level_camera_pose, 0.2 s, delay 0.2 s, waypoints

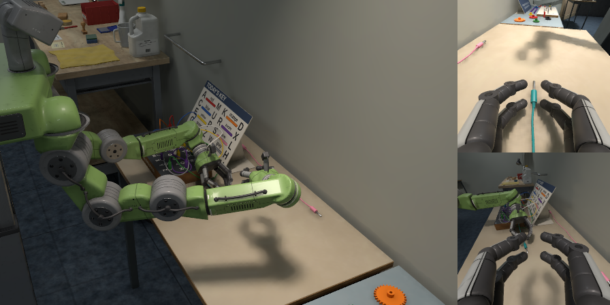R 86 847 1363, -27 36 89, 96 0 28, 21, tips 19 -18 147, 18 19 147, -18 18 147, -18 -19 147. L -14 1004 1526, 49 52 -70, -82 0 -57, 21, tips 18 19 147, 18 -18 147, -18 -18 146, -18 19 147. Base. Camera 1051, 0 49 87, 100 -1 0
R522712591473536589596500528021t500500500i500500500m500500500r500500500 L496751631549552430418500443021t500500500i500500500m500500500r500500500 B500500500

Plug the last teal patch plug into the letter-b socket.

R521712591473536589596500529021 L497756630549552430418500442021i500499500 B500499500
